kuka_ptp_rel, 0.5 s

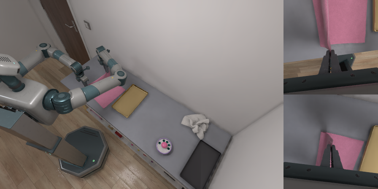R joints 73 34 -73 91 -105 96 75, 655 -199 166, 0 0 -100, -36 -93 -1, 5. L joints 85 4 -97 112 -98 86 86, 424 -91 165, 0 1 -100, -39 -92 -1, 5. Torso joints 785. Base. Camera -239 -842 1283, 53 17 -83, 28 -96 -1

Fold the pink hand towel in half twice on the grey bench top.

R: PTP_REL {A1 -3.87, A2 8.03, A3 0.04, A4 4.94, A5 -1.01, A6 -3.17, A7 -2.89}
R: GRIP(1.6)
L: PTP_REL {A1 -3.43, A2 -8.12, A3 -2.18, A4 -6.23, A5 -3.01, A6 -0.90, A7 2.47}
L: GRIP(2.0)
